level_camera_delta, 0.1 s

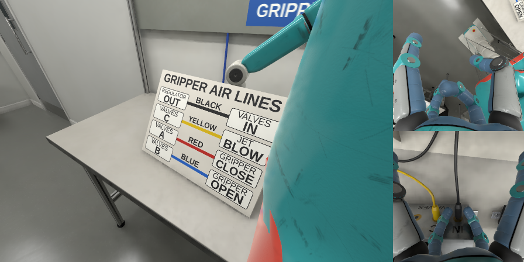R 138 355 515, 3 100 -2, -24 2 97, 103, tips 0 -95 109, 95 0 109, 0 21 125, -24 0 126. L -311 -191 57, 0 100 0, 54 0 84, 50, tips 0 32 123, 73 0 123, 0 -32 123, 17 0 79. Base. Head -57 35. Camera 411, 0 58 82, 100 0 0

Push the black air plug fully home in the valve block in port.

R501501501500500500501t500499499i500500501m500501500r507500498 L500500500500500500499t500500500m500500500r500500500 B500500500
